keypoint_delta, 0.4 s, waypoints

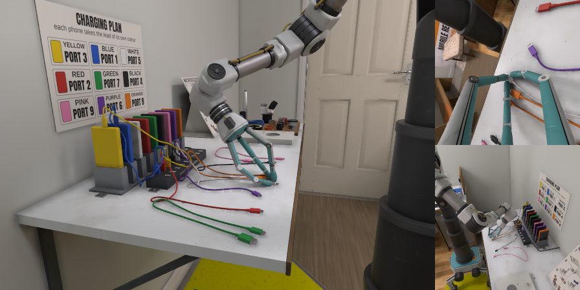R 136 271 690, 58 74 -34, -64 68 37, 9, tips 0 -4 199, 13 6 199, -13 6 199. Base. Camera 286, 0 25 97, 100 2 0

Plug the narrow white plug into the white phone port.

R497501502504497497495506503t500500500i500507502m498509501 B500500500
